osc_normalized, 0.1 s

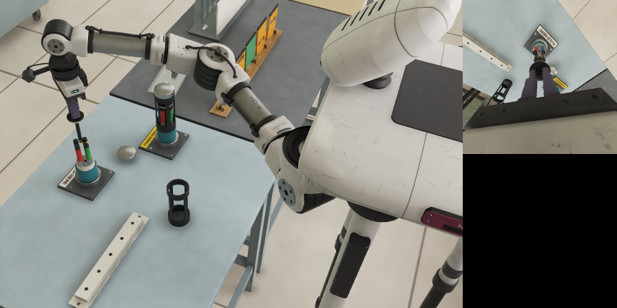R 872 -61 277, 0 0 -100, 80 -60 0, 13. Base. Camera 152 759 1205, 23 -66 -72, -93 -37 5

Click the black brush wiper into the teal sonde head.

[-0.002, 0.001, -0.101, -0.003, -0.002, 0.019, 1.00, 0.000, 0.000, 0.000]
